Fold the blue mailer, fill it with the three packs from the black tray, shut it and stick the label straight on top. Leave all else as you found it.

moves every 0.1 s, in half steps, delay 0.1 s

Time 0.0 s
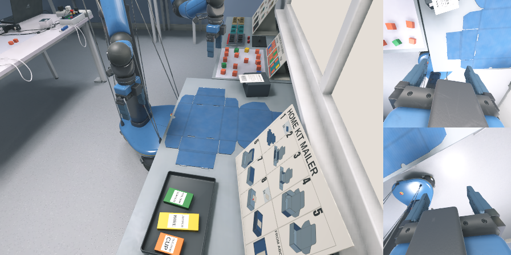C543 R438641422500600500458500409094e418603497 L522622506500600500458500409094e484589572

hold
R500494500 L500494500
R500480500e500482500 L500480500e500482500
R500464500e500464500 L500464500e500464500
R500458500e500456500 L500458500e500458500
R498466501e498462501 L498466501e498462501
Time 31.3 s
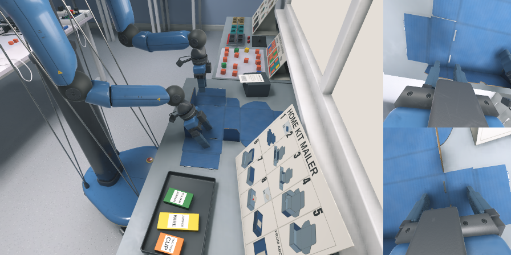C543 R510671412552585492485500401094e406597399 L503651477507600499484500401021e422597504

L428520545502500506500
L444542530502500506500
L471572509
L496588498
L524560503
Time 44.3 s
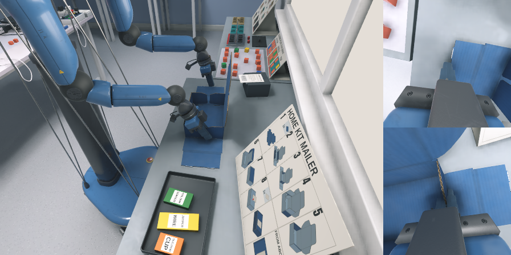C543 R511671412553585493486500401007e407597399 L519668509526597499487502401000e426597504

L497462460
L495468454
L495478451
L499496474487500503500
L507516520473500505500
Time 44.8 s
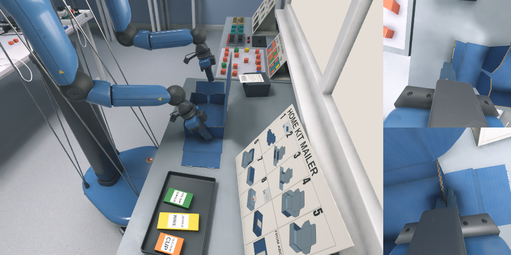C543 R511671412553585493485500401007e407597399 L518657500526597497487501401000e424597504

L511532553461500507500
L511546559453500506500
L508550538450500506500
L505546503456500506500
L502532475467500504500
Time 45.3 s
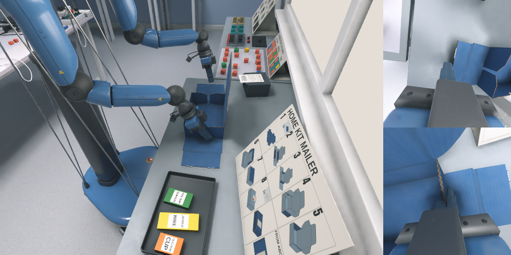C543 R511671412553585493485501401007e407597399 L520668511520589459488461409000e436596509

L496514456484500503500
L494502447496500501500
L494502444
L493506446501500502500
L493516448505500503500
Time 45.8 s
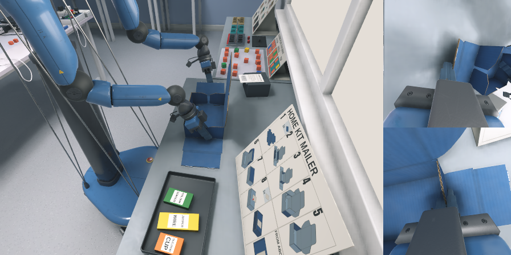C543 R511671412553585493486500401007e407597399 L518668501521584449488451414000e434596508

L500508460516500500500
L503474476527500495500
R498528494498502501500 L500456476537500494500
L497450466541500496500
L498450454541500496500
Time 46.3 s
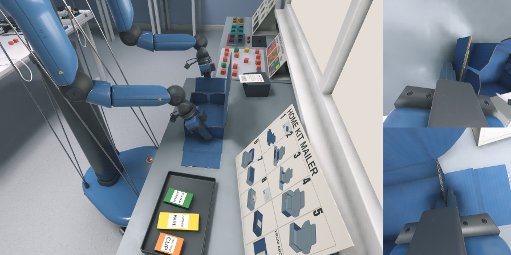C543 R511671412553585493485500401007e407597399 L517663491522593470487472405000e425597504

L499452443540500495500
L497464434530500495525
L497480432516500494500
L499494438508500494540
L503502451502500493540
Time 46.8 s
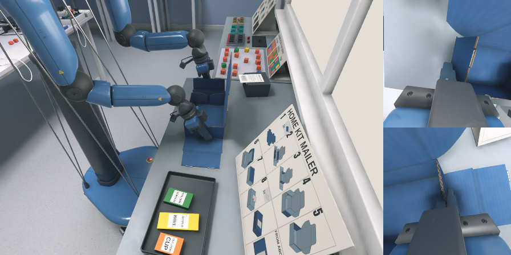C543 R511671412553585492485500401007e407597399 L515652477527596496487499401000e423597503

L507508468498500491540
L509512479494500492540
L509512495498500494500
hold
L506506500
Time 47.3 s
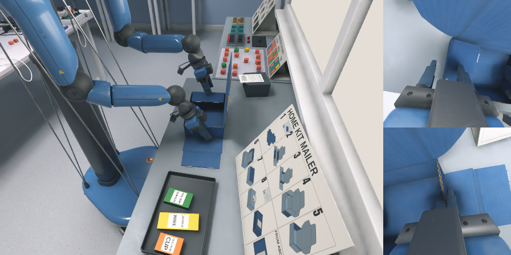C543 R511671412553585492485500401007e407597399 L515653471534594496487501401053e422597503

hold
L506506500
hold
L506508498
L507516486500500497500
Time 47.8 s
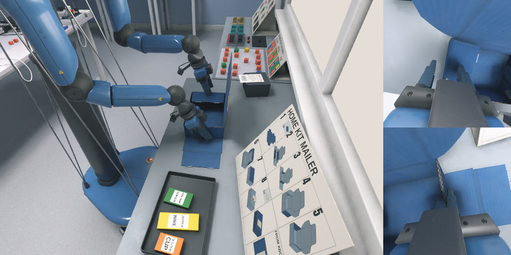C543 R511671412553585492485500401007e407597399 L515653471534594496487500401053e422597503

L508526475499500493489
L509532482499500490500
L510534497498500488481
L511536504497500484500
L512536505499500483473
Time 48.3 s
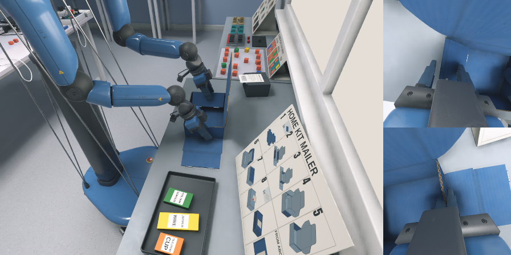C543 R511671412553585492485500401007e407597399 L516660467542591494486500401047e419597505

L511538504500500484500
L510540499497500487481
L507528502499500493500
L504526505
L504524507
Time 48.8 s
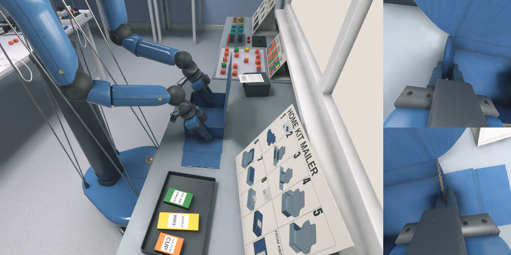C543 R511671412553585492485500401007e407597399 L517664468553584491485499401025e417597506

L503522510
L505518512
L506514513
L506510513
L506506513
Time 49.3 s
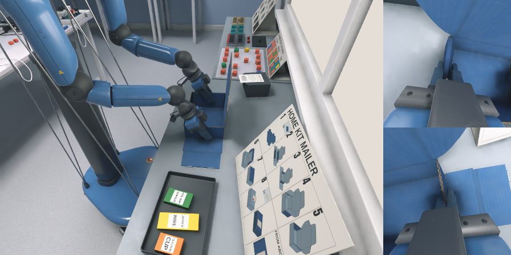C543 R511671412553585492485501401007e407597399 L517664468553584489485497401022e416597506

hold
hold
hold
hold
hold
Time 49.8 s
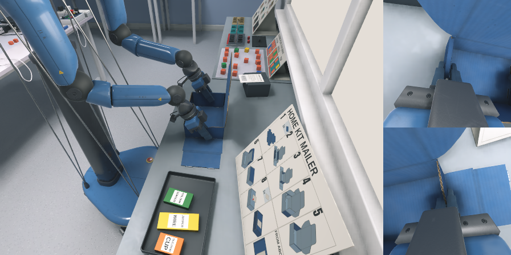C543 R511671412553585493485501401007e407597399 L518664469552585490486497401017e416597506

L504504499500500500500
hold
hold
hold
L504502499500500500493
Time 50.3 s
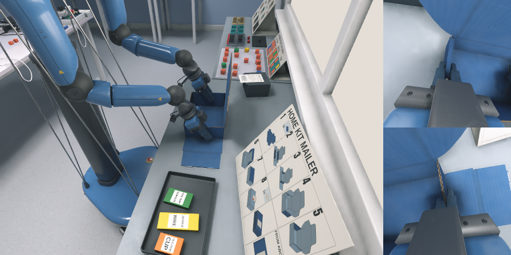C543 R511671412553585492485500401007e407597399 L518664469552584488485495401016e416597506

hold
hold
hold
L503502497501500502515
L503502497501500502508
hold
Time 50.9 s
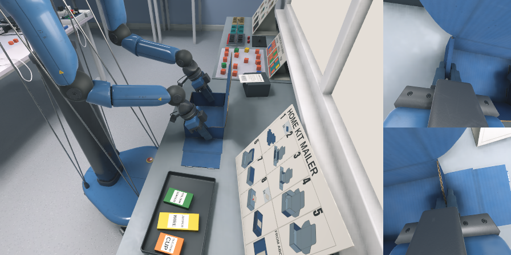C543 R511671412553585492485500401007e407597399 L518664469552584488485495401016e415597506

hold
hold
hold
hold
hold
L507512502503498500500
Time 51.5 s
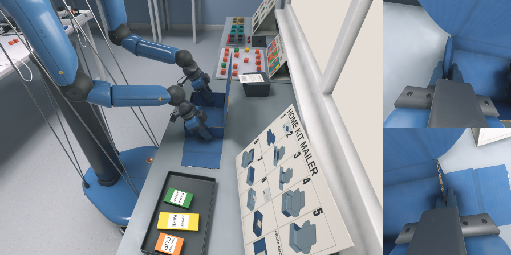C543 R511671412553585492485500401007e407597399 L517664469552584488485495401024e416597506

L508522503506498500500
L505528503
L504528502503500500500
L503526503
hold
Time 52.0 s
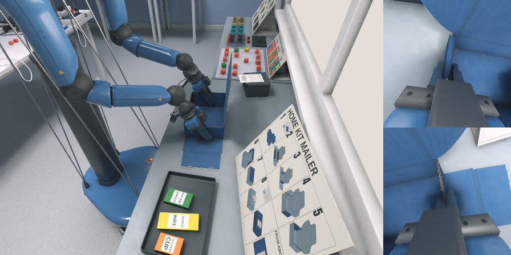C543 R511671412553585492485500401007e407597399 L518668468553584490485497401024e417597506

hold
hold
L502508506513498500500
L501506507523498499500
L501506510524500500500
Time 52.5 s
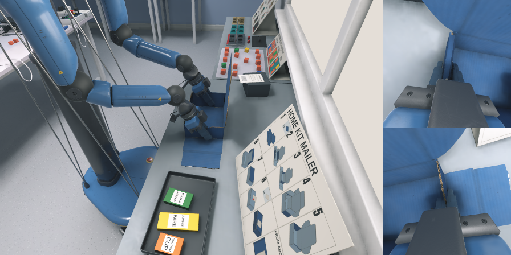C543 R511671412553585492485501401007e407597399 L518669469554584494486502401025e418597505

L502504512521500500500
L500504513521500500506
L502502512523500499500
L502502512521498500500
L502502509518498500500
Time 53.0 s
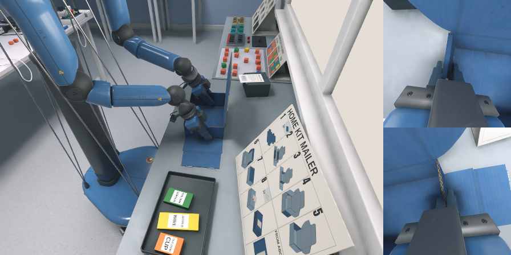C543 R511671412553585493485501401007e407597399 L518668471555583509486519403025e421597504

L502502506
L501504504506500500500
hold
hold
hold
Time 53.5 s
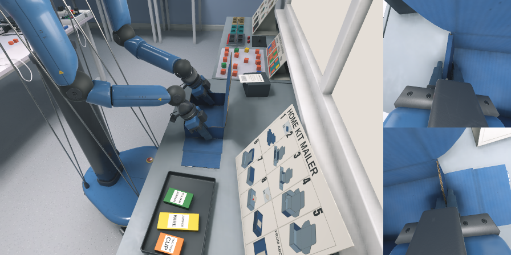C543 R511671412553585493485501401007e407597399 L518668471556582513486524404025e421597504

hold
L501504502490498503490
L500504500475498505500
L499504498470500505490
L500504497470500505486
L503508500481500503500
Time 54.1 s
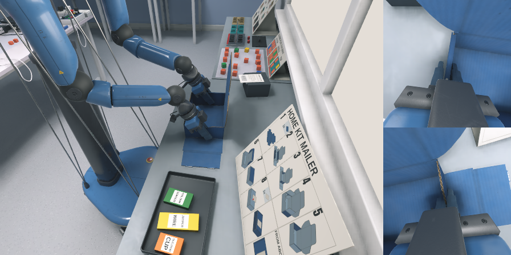C543 R511671412553585493485501401007e407597399 L518668470553585497486505401015e417597506

L504514505
L504522507
L504530507
L504538507
L504546507
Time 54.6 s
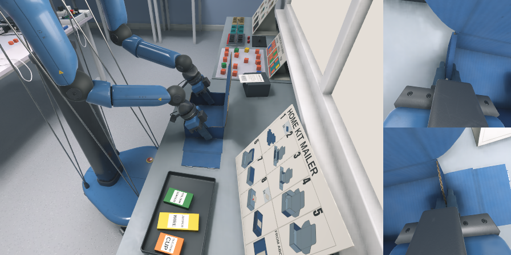C543 R511671412553585493485501401007e407597399 L518669470553584493487500401014e418597505

L504544507
hold
L504538507
hold
R498528494498500501523
R496518498498498501500 L504534507
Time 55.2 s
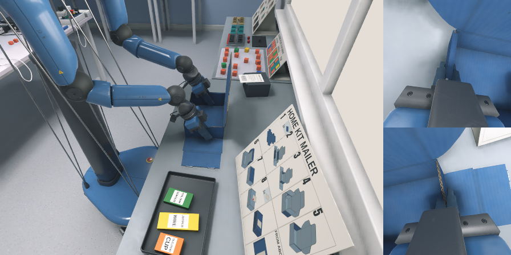C543 R511671412553585493485501401007e407597399 L518670470552585493487500401013e418597505

R496508501498496501500 L504530507
R496500501
R499486498498498501500
R504458499501500510500
R506436498503500519500
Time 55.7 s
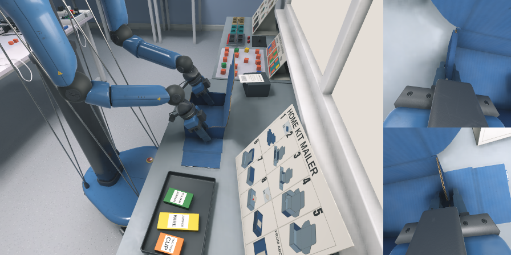C543 R510669412552585493487500401030e406597399 L518670470552585493487500401013e418597505

R510430497504500526500
R511438488503500529470
R495462460502500524500
R473488431501500520500
R470506418502500514500
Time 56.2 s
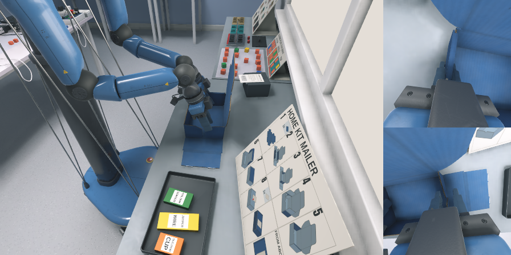C543 R509653405532595496487500401020e411597399 L518670470552585493487500401013e418597505

R477514414501500510500
R486524412
R491530413500500503500
R493534414
R493538421
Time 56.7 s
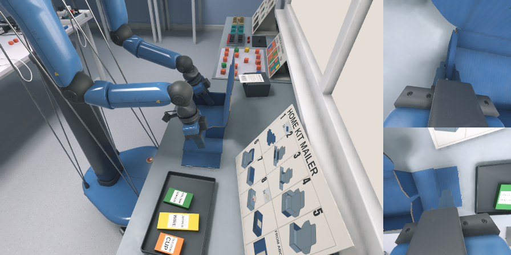C543 R502658381526597498487501401000e409597396 L518670470552585493487500401013e418597505

R498552449
R502560477
R503542495
hold
hold
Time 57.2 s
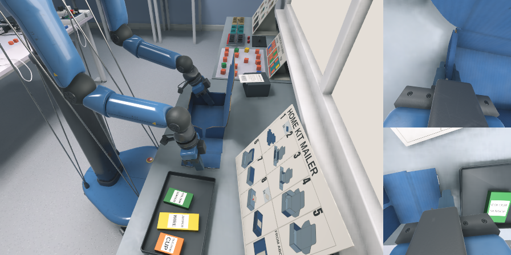C543 R501669371526597497487501401000e411597395 L518670470552585493487500401013e418597505

hold
hold
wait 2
R507504502
hold
R507502502
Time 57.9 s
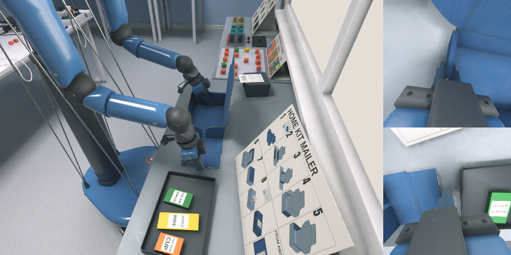C543 R501669372526597497487500401000e411597395 L518670470552585493487500401013e418597505

hold
R504502502
R505506503
R506514508
R506518508
R505520506
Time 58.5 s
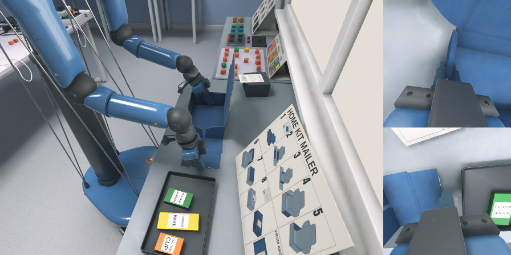C543 R502671373526597497487500401000e412596395 L518670470552585493487500401013e418597505

R505516509
R505508515
R506508519
R504506517
R506498516
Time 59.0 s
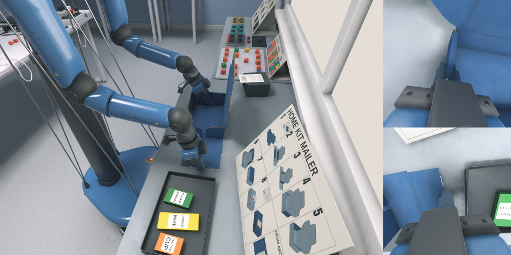C543 R502672374526596495487499401000e412596395 L518670470552585493486500401013e418597505

R506484519
R507466520
R506458526
R509460532
R508462540
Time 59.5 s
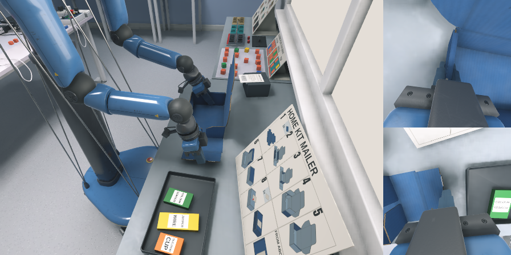C543 R502663378526597495487498401000e410597396 L518670470552585493487500401013e418597505

R508468546
R507478549
R505494522511500501500
R499516474526500499500
R497536444539500496500
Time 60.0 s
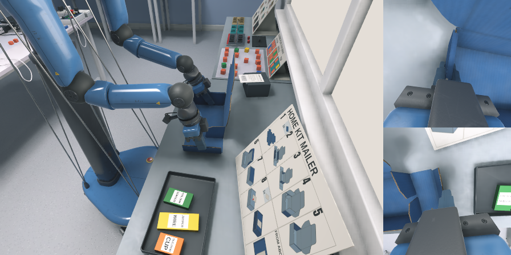C543 R503658382526596504487508401000e410597396 L518670471552585493487500401013e418597505

R496548440550500494500
R500548460550500494500
R503546495544500494500
R505534525533500496500
R508514543516500497500
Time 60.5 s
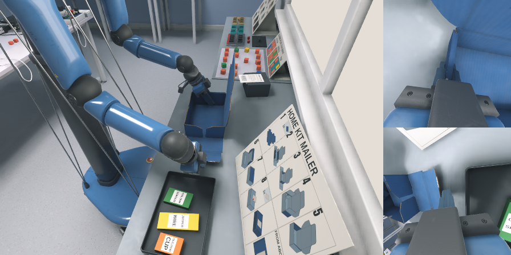C543 R502670376531585543489548413000e418595388 L518670471552585493487500401013e418597505

R510502552504500499500
R508502556
R509504553498500501500
R506514547495500504500
R511494528484500503500
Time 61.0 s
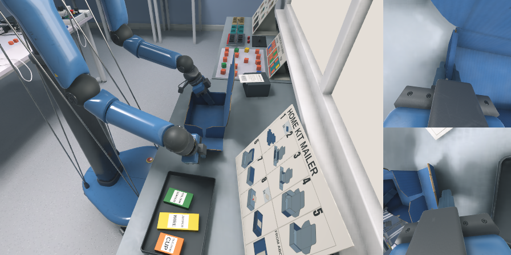C543 R504670389532585543489548413000e415596392 L518670471552585493487500401013e418597505

R507474520474500504500
R506458526464500504500
R507450533458500507500
R511450543458500507500
R513454555461500504500
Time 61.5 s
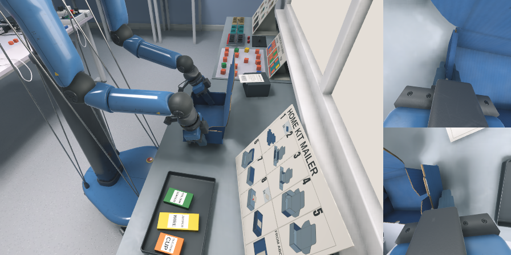C543 R504659395528595516488520403000e410597396 L518670471552585493487500401013e418597505

R515466564470500502525
R515480566482502500500
R514494562492502497540
R513502549496500493540
R512508529499500493540
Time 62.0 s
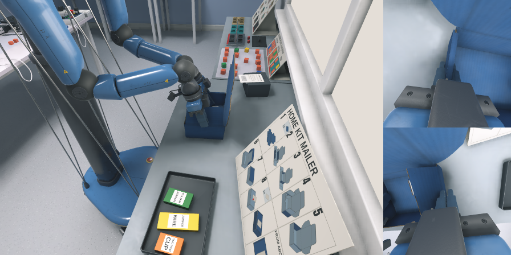C543 R507652412529595495487499401020e412597400 L518670471551585493486500401013e418597505

R512510514501500492534
R510512499500500494500
R507508499
hold
R506506498500500500500
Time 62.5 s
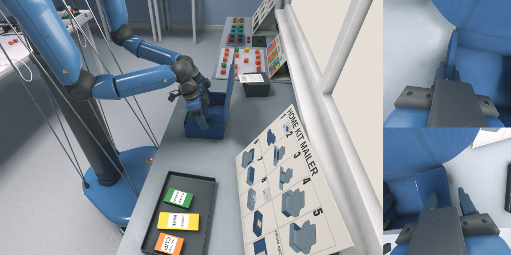C543 R508653413534594496487500401054e410597400 L518670471551585493487500401013e418597505

hold
hold
hold
hold
R509514513499502496500
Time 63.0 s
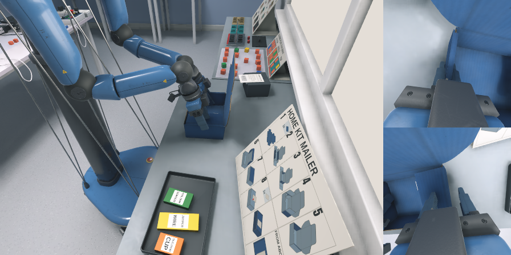C543 R508653413534594496488500401054e410597400 L518670471551585493487500401013e418597505

R512526524498502491488
R513532515497500490500
R511534501498500488480
R509536492498500486500
R509536489499500483482
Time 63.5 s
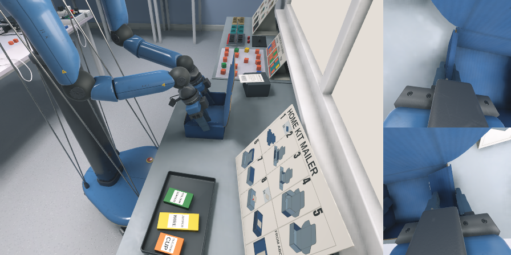C543 R510659416543590495487500401037e409597400 L518670471551585493487500401013e418597505

R509540495500500484500
R509556495501500489500
R508568491497500497500
R512508498500500503500 L512508498500500503500
R512508498503500503500
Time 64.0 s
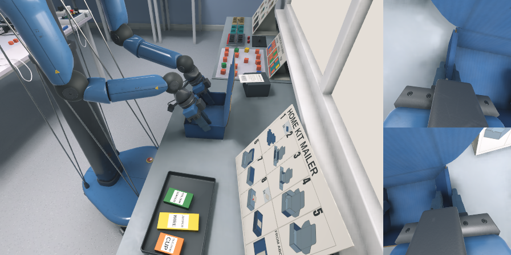C543 R510659416552585492486499401026e405597399 L518670471550586493486500401014e419597505

hold
hold
hold
R503508500503500500505 L497512500
R507508499 L500516500
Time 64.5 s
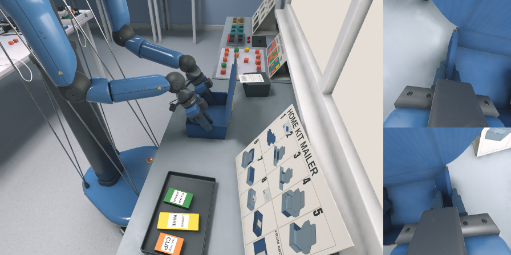C543 R512659416553585493487500401026e405597399 L519670471550586493487500401013e420597504

R507520499 L500520500
R507534499 L499524498
R506548498501500502497
R506560498
R505570496
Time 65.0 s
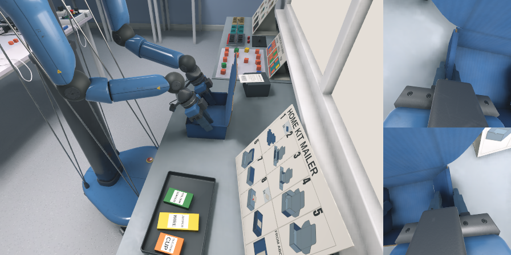C543 R512659416554584492486500401032e406597399 L519670470550586493487500401013e421597504

R510508497501500502508 L510508497501500502500
hold
hold
hold
hold
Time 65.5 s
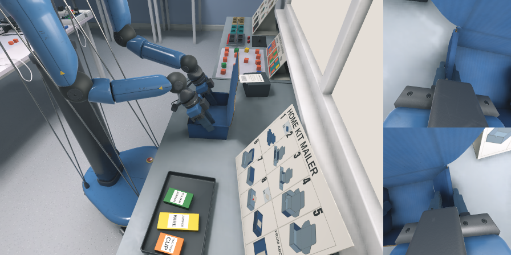C543 R514659416554584493487500401031e406597399 L521670470549587494487501401013e421597504

hold
R503502497501500504505 L500510500
R503494495501498504504 L499514498
R503488492 L498518501
R502490490 L498520501
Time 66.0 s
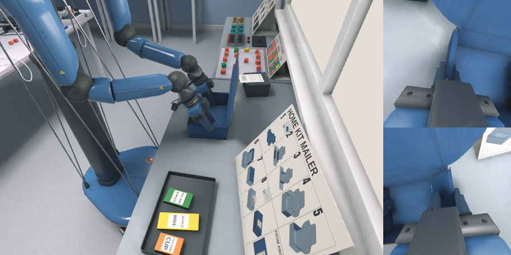C543 R514657415553585494488500401036e406597399 L521670470549587494487500401013e422597504

hold
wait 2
L497522500
hold
hold
R503504497
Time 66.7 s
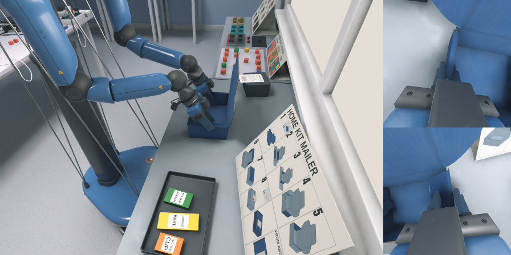C543 R514657415553585494488500401035e406597399 L521670470549587494487501401013e422597504

R503508497500502503500
R503512495
R503516495
R500516494
R502516496
